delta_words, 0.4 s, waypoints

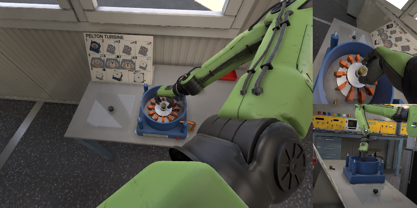R 38 570 365, 0 100 -4, -84 2 55, 40, tips 15 19 124, 24 74 125, 6 74 125, -10 40 66. Base. Head -37 57. Camera 708, 0 84 54, 100 0 0

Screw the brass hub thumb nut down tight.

R left 1 down 3 near 1 tipaway 1 ccw 27 tipleft 1 open 1t500500500i500500500m500499500r500500500 B500500500
